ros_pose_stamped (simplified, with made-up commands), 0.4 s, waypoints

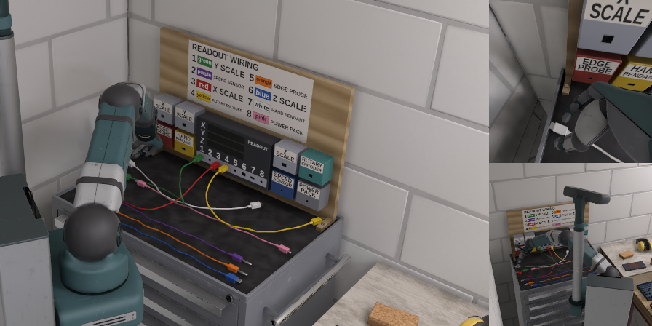R 377 672 26, -39 40 -83, 92 22 -33, 19, tips 10 7 124, 20 43 118, 5 40 64. Base. Camera -255 -1235 1118, 41 78 -48, 90 -43 6
pose: {position: {x: 0.3768, y: 0.6719, z: 0.0263}, orientation: {x: -0.626, y: -0.723, z: -0.023, w: 0.291}}
gripper: {position: 0.0191}
thumb: {thumb_x: 0.0097, thumb_y: 0.0075, thumb_z: 0.1235}
index: {index_x: 0.0201, index_y: 0.0432, index_z: 0.1181}
middle: {middle_x: 0.0051, middle_y: 0.0399, middle_z: 0.0638}
base: {forward: 0.0000, left: 0.0000, turn_left: 0.000}

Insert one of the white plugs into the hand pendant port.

pose: {position: {x: 0.3770, y: 0.6699, z: 0.0049}, orientation: {x: -0.625, y: -0.724, z: -0.024, w: 0.291}}
gripper: {position: 0.0192}
thumb: {thumb_x: 0.0095, thumb_y: 0.0074, thumb_z: 0.1235}
index: {index_x: 0.0201, index_y: 0.0431, index_z: 0.1180}
middle: {middle_x: 0.0050, middle_y: 0.0395, middle_z: 0.0644}
